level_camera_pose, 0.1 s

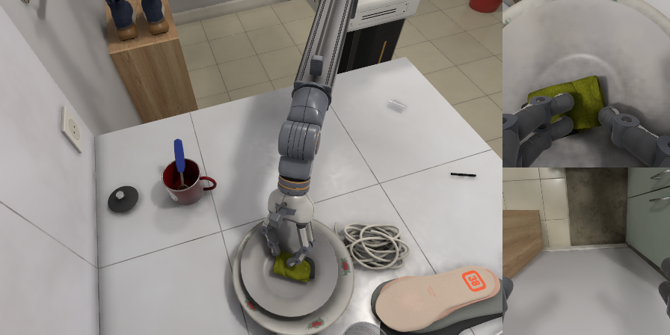R -361 439 959, 0 100 0, 29 0 -96, 126, tips 0 -75 146, 12 74 147, -12 74 147. L 30 658 235, -12 83 -54, -86 19 48, 21, tips 0 20 145, 12 -19 147, -12 -19 147. Camera 696, -5 82 57, 100 6 0
R410610490500600500529500404126t500500500i500500500m500500500 L507664309488583446414519548021t500500500i500500500m500500500

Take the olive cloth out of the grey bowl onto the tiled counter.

L507665309488583446414519548022t500500501i500500501m500500501
